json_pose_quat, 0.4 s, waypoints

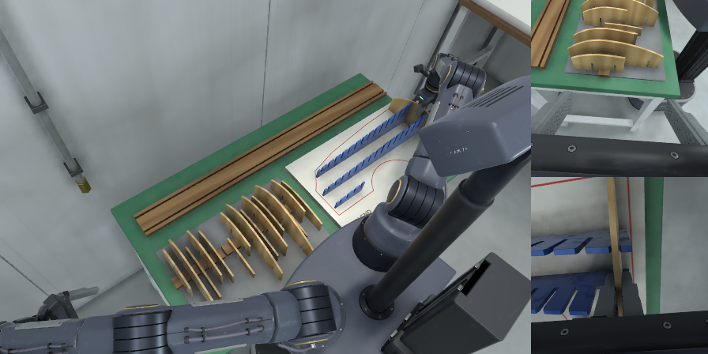R 294 -726 93, 0 0 -100, -11 -99 0, 6. L 395 510 211, -9 -76 -64, -99 11 0, 110. Base. Camera -22 465 1191, 37 -42 -83, -69 -72 5
{"right": {"position": [0.294, -0.726, 0.093], "rotation": [0.001, 0.998, -0.055, 0.001], "gripper": 0.006}, "left": {"position": [0.395, 0.510, 0.211], "rotation": [0.316, 0.605, -0.675, 0.280], "gripper": 0.110}, "base": [0.000, 0.000, 0.000]}

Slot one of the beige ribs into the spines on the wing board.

{"right": {"position": [0.293, -0.727, 0.093], "rotation": [0.001, 0.998, -0.055, 0.000], "gripper": 0.021}}
